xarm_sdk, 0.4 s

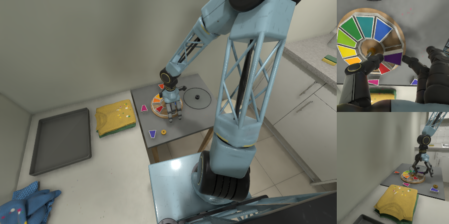R 544 46 74, 0 0 -100, -100 -9 0, 47, tips 0 -37 176, 30 95 176, 0 34 178, -30 96 176. Camera 9 187 824, 55 -13 -83, -23 -97 0
arm.set_servo_cartesian([543.8, 46.4, 74.4, -180.0, -0.2, -84.6])
arm.set_gripper_position(262)
arm.move_thumb(0.0, -36.8, 175.9)
arm.move_index(30.3, 95.2, 175.9)
arm.move_middle(0.0, 33.6, 178.1)
arm.move_ring(-30.3, 95.5, 176.4)

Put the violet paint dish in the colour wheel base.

arm.set_servo_cartesian([543.2, 47.3, 53.8, -180.0, -0.4, -84.4])
arm.set_gripper_position(181)
arm.move_thumb(0.0, -28.3, 174.0)
arm.move_index(30.3, 95.4, 175.8)
arm.move_middle(0.0, 20.7, 175.1)
arm.move_ring(-30.3, 95.7, 176.2)
